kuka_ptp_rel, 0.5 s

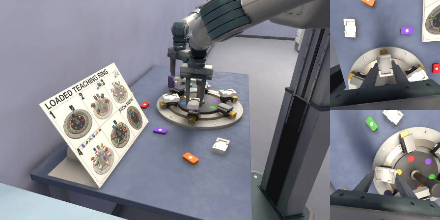R joints 36 55 -65 118 -125 85 25, 445 -310 108, -1 0 -100, -54 84 1, 73. L joints 72 8 -113 104 -115 71 -11, 436 -42 101, 0 1 -100, 91 -42 0, 47. Torso joints 932. Base. Camera 731 849 546, -16 -87 -46, -98 18 1

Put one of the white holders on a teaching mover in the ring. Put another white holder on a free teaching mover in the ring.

R: PTP_REL {A1 -0.52, A2 -0.18, A3 -0.19, A4 -0.81, A5 -0.52, A6 -0.81, A7 -0.39}
R: GRIP(64.8)
L: PTP_REL {A1 -0.81, A2 -0.44, A3 -0.48, A4 -1.15, A5 -0.62, A6 -0.40, A7 -0.63}
L: GRIP(39.1)
